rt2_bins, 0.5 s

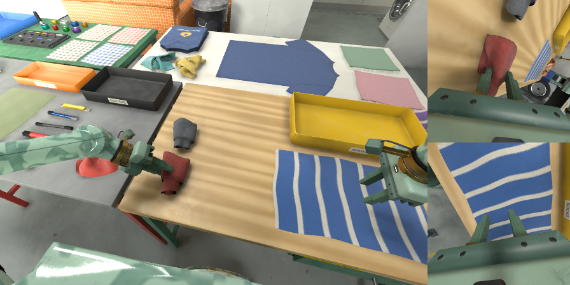R 377 -334 972, 5 7 -100, 99 -12 4, 40. L 383 212 898, 13 -69 -71, 13 -70 71, 30. Base. Head 10 52. Camera 128 13 1404, 61 11 -79, 17 -99 0

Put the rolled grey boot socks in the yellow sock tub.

0 128 128 128 128 128 128 162 124 149 149 138 130 128 186 128 128 128 128 128
